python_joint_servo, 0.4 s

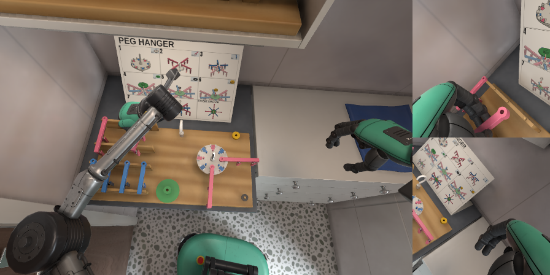R joints 158 35 -133 111 -60 47 -151, 452 -69 347, -1 -1 -100, 87 50 -2, 40, tips 15 19 124, 23 74 125, 7 74 125, -10 41 66, -22 39 60. L joints 73 61 -63 93 43 -112 103, 509 435 173, 0 2 -100, -11 -99 -2, 7, tips 15 -34 124, 23 -56 125, 7 -55 125, -10 -43 56, -22 -41 51. Torso joints 322. Base. Camera 257 215 747, 40 2 -92, 18 -98 6
right.servo_j([2.755, 0.619, -2.323, 1.940, -1.042, 0.815, -2.638])
right.gripper.move(0.040)
right.move_thumb(0.015, 0.019, 0.124)
right.move_index(0.023, 0.074, 0.125)
right.move_middle(0.007, 0.074, 0.125)
right.move_ring(-0.010, 0.041, 0.066)
right.move_little(-0.022, 0.039, 0.060)
left.servo_j([1.269, 1.060, -1.104, 1.626, 0.754, -1.948, 1.795])
left.gripper.move(0.007)
left.move_thumb(0.015, -0.034, 0.124)
left.move_index(0.023, -0.056, 0.125)
left.move_middle(0.007, -0.055, 0.125)
left.move_ring(-0.010, -0.043, 0.056)
left.move_little(-0.022, -0.041, 0.051)
torso.move(0.322)
base.move(0.000, 0.000, 0.000)

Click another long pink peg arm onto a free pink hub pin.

right.servo_j([2.756, 0.619, -2.323, 1.940, -1.042, 0.815, -2.638])
right.move_index(0.024, 0.074, 0.126)
left.servo_j([1.211, 1.177, -1.085, 1.924, 0.801, -1.774, 1.582])
left.gripper.move(0.000)
left.move_thumb(0.017, -0.054, 0.116)
left.move_index(0.022, -0.047, 0.121)
left.move_middle(0.006, -0.045, 0.120)
left.move_little(-0.021, -0.041, 0.051)
